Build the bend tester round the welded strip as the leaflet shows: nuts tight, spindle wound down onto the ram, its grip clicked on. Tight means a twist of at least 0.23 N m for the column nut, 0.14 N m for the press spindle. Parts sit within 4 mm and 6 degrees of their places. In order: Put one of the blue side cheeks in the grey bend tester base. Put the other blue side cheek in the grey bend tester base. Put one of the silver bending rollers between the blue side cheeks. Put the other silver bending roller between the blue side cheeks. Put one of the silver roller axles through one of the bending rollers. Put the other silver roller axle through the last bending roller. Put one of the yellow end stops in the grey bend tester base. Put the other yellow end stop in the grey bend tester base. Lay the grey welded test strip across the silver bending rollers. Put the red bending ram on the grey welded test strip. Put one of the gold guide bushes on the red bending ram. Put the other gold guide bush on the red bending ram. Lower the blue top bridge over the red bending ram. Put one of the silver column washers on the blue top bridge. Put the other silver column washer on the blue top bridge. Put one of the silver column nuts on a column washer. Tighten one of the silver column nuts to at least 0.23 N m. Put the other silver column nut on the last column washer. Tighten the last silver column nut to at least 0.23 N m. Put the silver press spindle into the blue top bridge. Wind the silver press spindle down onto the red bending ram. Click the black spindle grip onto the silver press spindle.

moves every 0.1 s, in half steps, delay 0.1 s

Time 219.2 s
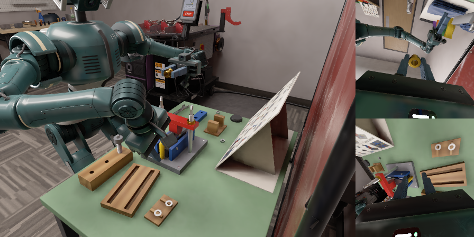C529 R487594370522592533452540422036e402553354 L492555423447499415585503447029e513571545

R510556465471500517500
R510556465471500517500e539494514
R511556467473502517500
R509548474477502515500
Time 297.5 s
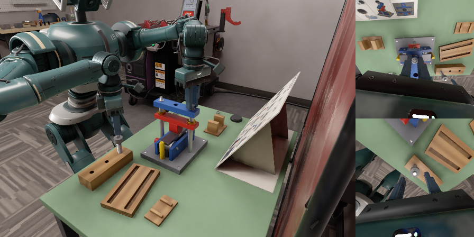C529 R446597406502600501539500408050e396549352 L507580412498600500423499436016e508528489

L498504500500512500500
hold
hold
L500504500500500500515
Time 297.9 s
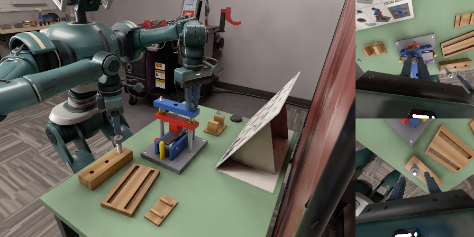C529 R446597406501600501539500408050e396549352 L507580412498600500419499442016e508529489

L498504500500500500511
hold
hold
L502498500500498500500
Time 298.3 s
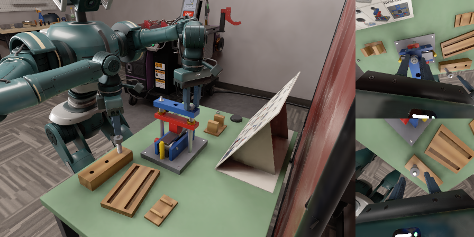C529 R446597406501600501539500408050e396549352 L507581412498600500419499442027e508529489

L502498500500478500500
L500500500500454500500
L500500498500428500500
L500500498500410500500
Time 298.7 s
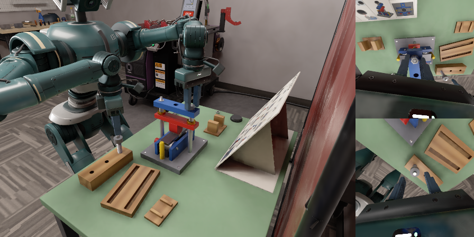C529 R446597406501600501539500408050e396549352 L508580411498600500436499423027e508528489

L500500500500400500500
L500500502500398500500
L500500500500398500500
L500500500498396500500e496484502
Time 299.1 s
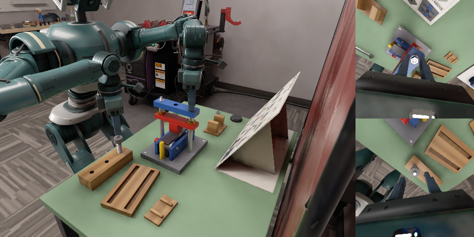C529 R446597406501600501539500408050e396549352 L510580411499600499507499400027e507527489

L500500500498398500500
L500500500500398500500
L500500500500398500500
L500500500500396500500
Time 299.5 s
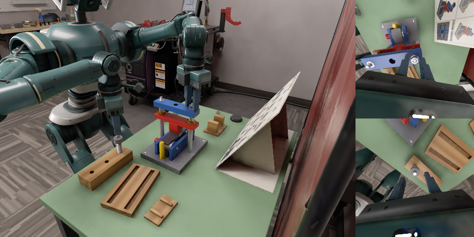C529 R446597406501600501539500408050e396549352 L513580412501600498576498435027e506524489

L500498500500398500500
L500500500500398500500e494482498
L500500500500396500500
L500500500500398500500
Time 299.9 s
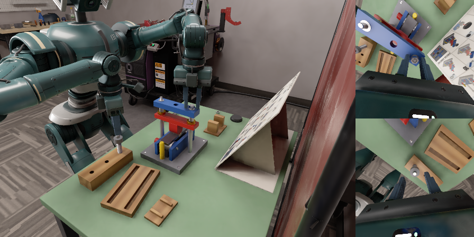C529 R446596406501600501539500408050e396549352 L513580414502600499600498508027e505520489

L500500500500398500500
L500498500500398500500
L500500500500398500500
L500500500500396500500e490480498
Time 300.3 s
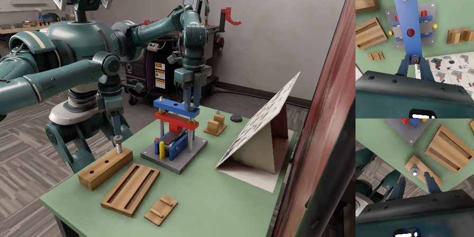C529 R446597406501600501539500408050e396549352 L512580417502600501565498576027e504518488

L500500500500398500500
L500500500500398500500
L500500500500398500500
L500500500500398500500
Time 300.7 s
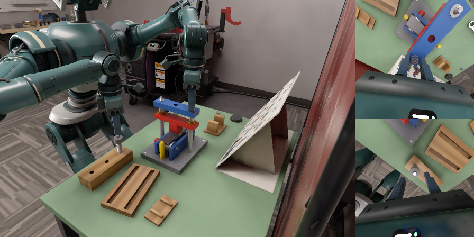C529 R446597406501600501539500408050e396549352 L509580417501600501491499600027e502514488

L500500500500398500500
L500500500500400500500
L498500500500414500500
L498498500500434500500e484484495
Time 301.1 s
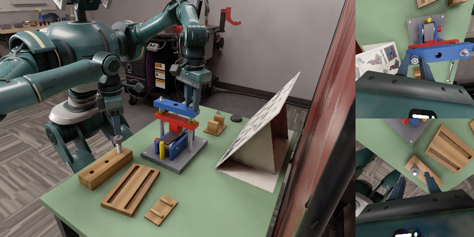C529 R446597406501600501539500408050e396549352 L507580416500600501425499566027e499510487

L500500500502458500500
L502498500500478500500
L502500500500490500500
hold
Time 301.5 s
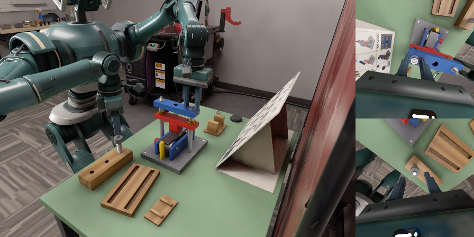C529 R446597406501600501539500408050e396549352 L506580415499600502409499542027e498509486

hold
hold
L500500500500500500473
hold
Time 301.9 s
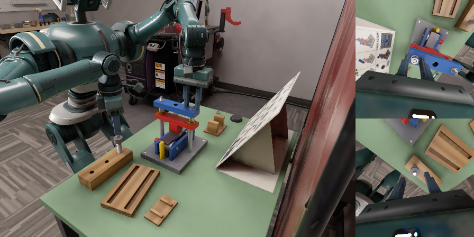C529 R446597406501600501539500408050e396549352 L506580415499600502409499541025e497509486

hold
L500500500
hold
hold
L500500500500512500500
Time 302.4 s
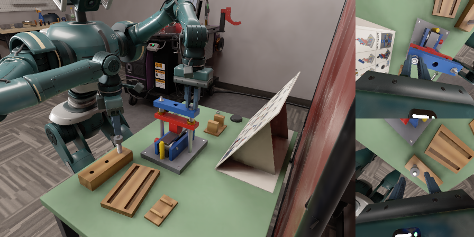C529 R446597406501600501539500408050e396549352 L506580415499600502409499541016e497509486

L500500500500534500500
L500500500500558500500
L500500500500584500500
L500500500500598500500
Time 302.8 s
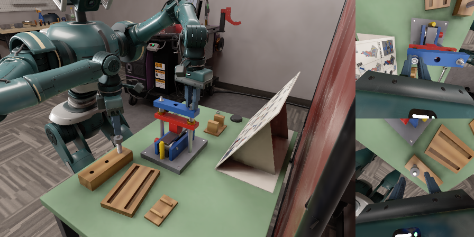C529 R446597406501600501539500408050e396549352 L507580416500600502435498576016e499511487

L500500500500600500500
L500500500500602500500
L500500500500602500500
L500500500500604500500
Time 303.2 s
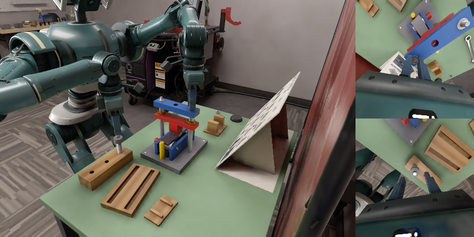C529 R446597406501600501539500408050e396549352 L509580418502600502508498600016e502515488

L500500500500602502500
L500500498500602500500e506512502
L500500498500602500500
L500500498500602500500
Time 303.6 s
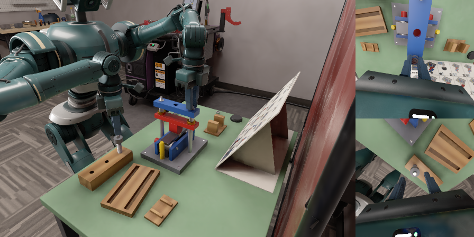C529 R446597406501600501539500408050e396549352 L512580417502600500570498572016e504518489

L500500498500602500500
L500500498500604500500
L500500498500602500500
L500500498500602500500e504508500
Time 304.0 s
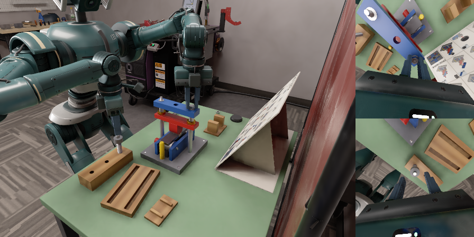C529 R446597406501600501539500408050e396549352 L513580414502600499600498491016e506522489

L500500498500602500500
L500500498500602500500
L498500498500604500500
L498500498500604500500
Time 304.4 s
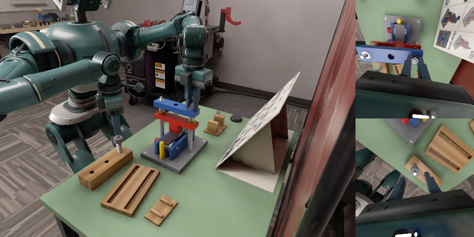C529 R446597406501600501539500408050e396549352 L512580412500600498564498423016e507525489

L498500498500602500500
L498500498500602500500
L498500500500604500500
L498500500500602500500e500504500
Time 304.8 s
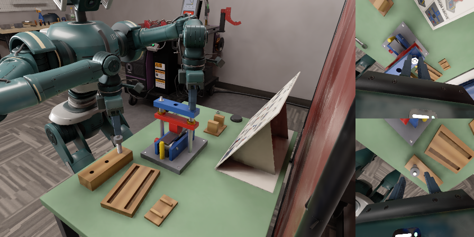C529 R446597406501600501539500408050e396549352 L510580410499600498500498400016e508527489

L498502500500602500500
L498502500500594500500
L498502500502576500500
L498502500502554500500
